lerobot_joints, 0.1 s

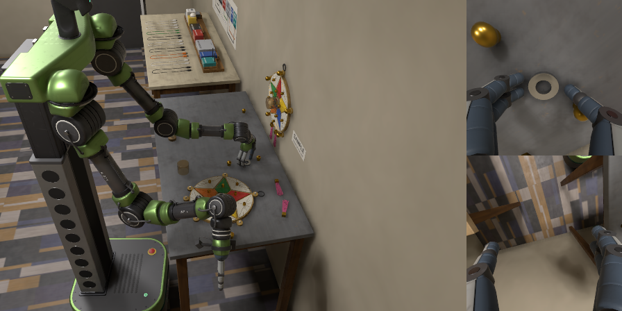R joints 20 17 102 -38 -101 -123, 520 -450 972, 0 0 -100, 0 100 0, 126, tips 0 -75 146, 12 74 147, -12 74 147. L joints 1 26 62 -33 -64 -120, 669 280 817, 0 0 -100, 62 78 0, 57, tips 0 37 145, 12 -36 146, -12 -36 147. Torso joints 668. Base. Camera 487 -1216 2110, 6 76 -64, 100 -4 4
{"right_j1.pos": 19.9, "right_j2.pos": 17.4, "right_j3.pos": 101.7, "right_j4.pos": -38.0, "right_j5.pos": -100.7, "right_j6.pos": -123.2, "right_grip.pos": 100, "right_thumb_x.pos": 0.0, "right_thumb_y.pos": -74.9, "right_thumb_z.pos": 145.6, "right_index_x.pos": 11.5, "right_index_y.pos": 73.7, "right_index_z.pos": 146.7, "right_middle_x.pos": -11.5, "right_middle_y.pos": 73.7, "right_middle_z.pos": 146.7, "left_j1.pos": 0.5, "left_j2.pos": 26.5, "left_j3.pos": 61.6, "left_j4.pos": -33.4, "left_j5.pos": -64.4, "left_j6.pos": -120.4, "left_grip.pos": 45, "left_thumb_x.pos": 0.0, "left_thumb_y.pos": 37.4, "left_thumb_z.pos": 145.4, "left_index_x.pos": 11.5, "left_index_y.pos": -36.2, "left_index_z.pos": 146.4, "left_middle_x.pos": -11.5, "left_middle_y.pos": -36.2, "left_middle_z.pos": 146.7, "t1.pos": 668.1, "forward.pos": 0.0, "left.pos": 0.0, "turn_left.pos": 0.0}

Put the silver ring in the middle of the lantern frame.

{"right_j1.pos": 19.9, "right_j2.pos": 17.5, "right_j3.pos": 101.7, "right_j4.pos": -38.0, "right_j5.pos": -100.7, "right_j6.pos": -123.2, "right_grip.pos": 100, "right_thumb_x.pos": 0.0, "right_thumb_y.pos": -74.8, "right_thumb_z.pos": 145.6, "right_index_x.pos": 11.5, "right_index_y.pos": 73.6, "right_index_z.pos": 146.8, "right_middle_x.pos": -11.5, "right_middle_y.pos": 73.6, "right_middle_z.pos": 146.8, "left_j1.pos": 0.5, "left_j2.pos": 26.5, "left_j3.pos": 61.6, "left_j4.pos": -33.4, "left_j5.pos": -64.3, "left_j6.pos": -120.4, "left_grip.pos": 39, "left_thumb_x.pos": 0.0, "left_thumb_y.pos": 32.4, "left_thumb_z.pos": 145.4, "left_index_x.pos": 11.5, "left_index_y.pos": -31.2, "left_index_z.pos": 146.4, "left_middle_x.pos": -11.5, "left_middle_y.pos": -31.2, "left_middle_z.pos": 146.7, "t1.pos": 668.2, "forward.pos": 0.0, "left.pos": 0.0, "turn_left.pos": 0.0}
